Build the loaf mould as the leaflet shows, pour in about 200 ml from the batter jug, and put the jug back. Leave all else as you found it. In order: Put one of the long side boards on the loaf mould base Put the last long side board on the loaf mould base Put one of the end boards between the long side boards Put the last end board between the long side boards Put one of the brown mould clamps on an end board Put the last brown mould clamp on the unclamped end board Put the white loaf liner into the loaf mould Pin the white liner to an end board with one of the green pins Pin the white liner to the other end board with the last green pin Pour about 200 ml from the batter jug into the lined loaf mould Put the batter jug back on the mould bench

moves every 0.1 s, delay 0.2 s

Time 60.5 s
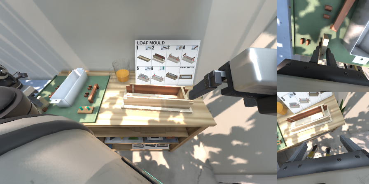C548 R547542283507591540599500483110e602477221 L363605321500600500600500500011e379521257 E530548

L501498500
L500491500
L500484500
L500482499
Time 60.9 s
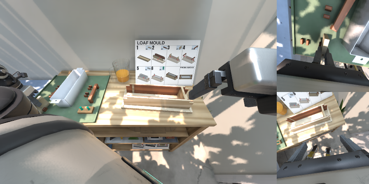C548 R547542283507591540599500483110e602477221 L363604321500600500600500500012e379521257 E530548

L500484500
L500491500
hold
hold
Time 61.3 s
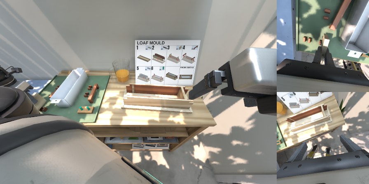C548 R547542283507591540599500483110e602477221 L363597321500600500600500500012e380519255 E530548

L500487500
L502474500e501496494
L509467501
L518467502
